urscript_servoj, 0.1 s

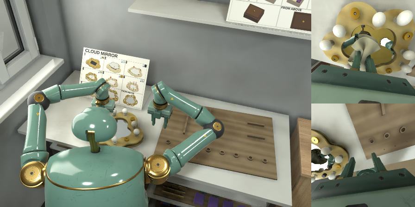R joints 130 62 -75 121 -123 144 32, 454 -275 142, 0 0 -100, -41 -91 0, 50. L joints 143 8 -109 84 -88 97 24, 560 2 92, 0 0 -100, -25 -97 0, 14. Torso joints 103. Base. Camera -585 -162 1163, 76 -7 -65, -7 -100 2
servoj([2.2657, 1.0795, -1.3046, 2.1146, -2.1518, 2.5213, 0.5593]) # right
rq_move(140) # right
servoj([2.4979, 0.1440, -1.8989, 1.4660, -1.5283, 1.6961, 0.4174]) # left
rq_move(222) # left
set_torso([0.103])
set_base([0.000, 0.000, 0.0000])

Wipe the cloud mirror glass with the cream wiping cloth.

servoj([2.2646, 1.0789, -1.3044, 2.1146, -2.1519, 2.5206, 0.5603]) # right
servoj([2.5510, 0.1470, -1.8921, 1.4153, -1.5067, 1.7720, 0.3358]) # left
rq_move(232) # left
